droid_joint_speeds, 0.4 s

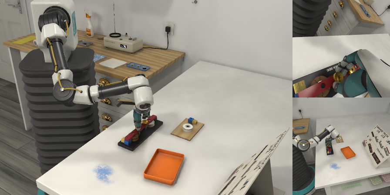R joints 13 45 90 83 -102 -84, 381 -387 66, 0 0 -100, -4 100 0, 22, tips 16 28 124, 25 65 126, 6 64 126, -10 43 56, -22 42 51. Torso joints 441. Base. Camera 364 -1542 825, 4 88 -47, 100 -4 1

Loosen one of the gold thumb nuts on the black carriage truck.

[0.00, 0.00, 0.00, 0.00, 0.00, 0.00, 0.58, -0.002, -0.019, 0.000, -0.001, 0.021, -0.001, 0.000, 0.022, 0.000, 0.000, -0.006, 0.014, 0.000, -0.005, 0.010, 0.000, 0.000, 0.000, 0.000]
